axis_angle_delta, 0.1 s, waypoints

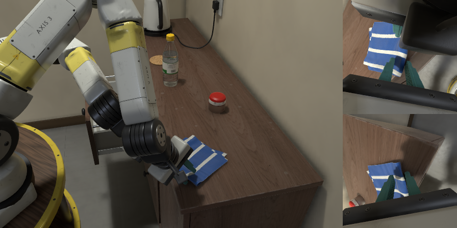R 425 -435 249, 52 -12 -84, -82 21 -54, 28. L 444 -360 249, 43 -36 -83, -82 22 -53, 28. Camera -87 -698 884, 68 42 -60, 52 -85 0

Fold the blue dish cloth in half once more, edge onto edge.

right position: -0.2 0.0 0.3; rotation: 0.82 0.57 -0.06 0.4
left position: -0.2 0.1 0.4; rotation: 0.16 0.98 0.10 0.5
